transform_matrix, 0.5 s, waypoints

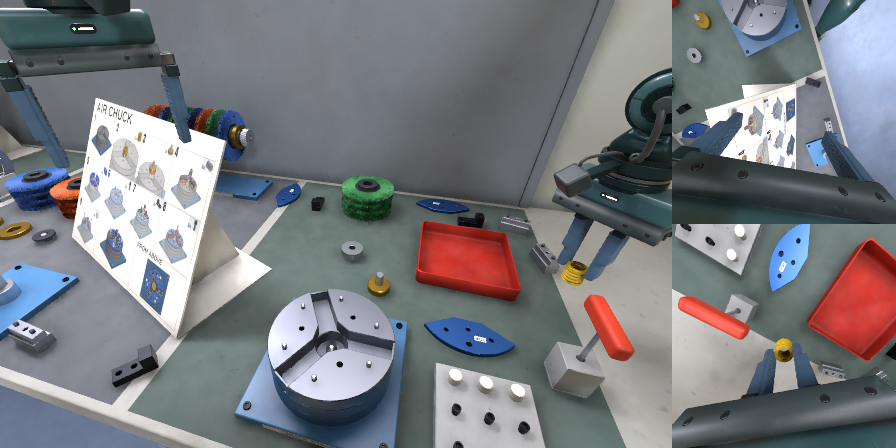R 429 -330 128, -1 0 -100, 89 46 -1, 24. L 450 233 288, 0 0 -100, -61 79 0, 110. Base. Head 0 34. Camera 118 0 406, 82 0 -57, 0 -100 0
right matrix: -0.461 0.887 -0.012 0.429 0.887 0.461 -0.001 -0.330 0.004 -0.011 -1.000 0.128; gripper: 0.024
left matrix: -0.790 -0.613 0.001 0.450 -0.613 0.790 0.004 0.233 -0.003 0.002 -1.000 0.288; gripper: 0.110
base: 0.000 0.000 0.000
head: 0.000 0.602

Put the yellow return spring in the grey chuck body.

right matrix: -0.381 0.921 -0.086 0.403 0.924 0.381 -0.020 -0.202 0.014 -0.088 -0.996 0.168; gripper: 0.000
left matrix: -0.790 -0.613 0.002 0.450 -0.613 0.790 0.003 0.233 -0.003 0.001 -1.000 0.289
